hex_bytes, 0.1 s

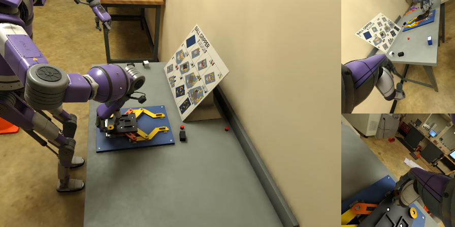R -168 681 589, 0 100 0, -85 0 -53, 18, tips 15 30 124, 24 63 125, 6 64 125, -10 40 64. L -323 618 1244, -1 100 -1, -83 -1 55, 17, tips 17 -25 107, 17 -69 108, 6 -44 74, -10 -40 66. Base. Camera 1575, 7 70 71, 100 -10 0

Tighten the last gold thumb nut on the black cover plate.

8008008007FF801934F708008008007FB7EE7FC8008008008008017E9800800800800800800D33800800800800800800800800800800800800800800800
